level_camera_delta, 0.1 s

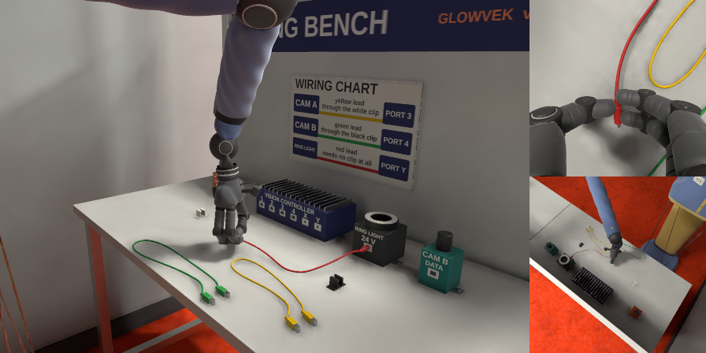R -75 487 1059, 11 99 -3, -37 1 -93, 3, tips 0 -14 158, 15 7 161, -15 15 160. Base. Camera 518, 0 28 96, 100 -1 0

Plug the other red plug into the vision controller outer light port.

R520494503502526502497t500513493i500487493m500488494
